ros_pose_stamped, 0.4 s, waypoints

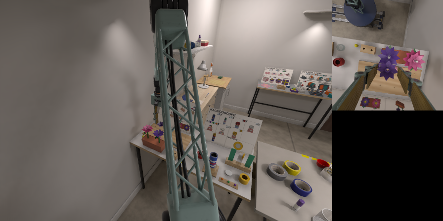R 510 -608 252, 0 0 -100, 100 2 0, 70. Base. Camera 26 133 884, 44 -74 -51, -86 -51 0
pose: {position: {x: 0.5102, y: -0.6075, z: 0.2522}, orientation: {x: 0.701, y: 0.713, z: 0.001, w: 0.001}}
gripper: {position: 0.0697}
base: {forward: 0.0000, left: 0.0000, turn_left: 0.000}

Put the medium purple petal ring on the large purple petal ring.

pose: {position: {x: 0.5095, y: -0.5901, z: 0.2500}, orientation: {x: 0.701, y: 0.713, z: 0.001, w: 0.001}}
gripper: {position: 0.0580}
base: {forward: -0.0002, left: 0.0000, turn_left: 0.000}
